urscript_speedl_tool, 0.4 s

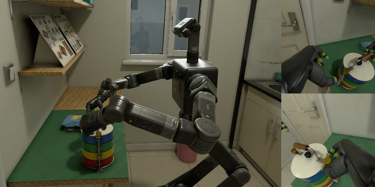R -213 506 1128, 27 64 -72, -94 0 -35, 18, tips 16 23 123, 15 68 125, 7 43 66, -10 42 59, -22 41 53. L -175 438 876, -2 76 65, 100 -1 3, 40, tips 15 -9 124, 15 -84 126, 6 -44 74, -10 -40 66, -22 -39 60. Base. Camera 700, 1 31 95, 100 -3 0

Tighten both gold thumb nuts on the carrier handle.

speedl(in_tool([-0.006, 0.001, -0.006, 0.00, 0.00, 0.00]), a=5) # right
rq_move(208) # right
set_thumb([-0.001, 0.009, 0.001]) # right
set_index([0.001, -0.003, 0.001]) # right
set_middle([-0.002, 0.001, 0.009]) # right
set_ring([0.000, -0.001, 0.009]) # right
set_little([0.001, -0.003, 0.012]) # right
speedl(in_tool([0.000, 0.000, 0.000, 0.00, 0.00, 0.00]), a=5) # left
rq_move(150) # left
set_thumb([0.000, 0.000, 0.000]) # left
set_index([0.000, 0.000, 0.000]) # left
set_middle([0.000, 0.000, 0.000]) # left
set_ring([0.000, 0.000, 0.000]) # left
set_little([0.000, 0.000, 0.000]) # left
set_base([0.000, 0.000, 0.000])
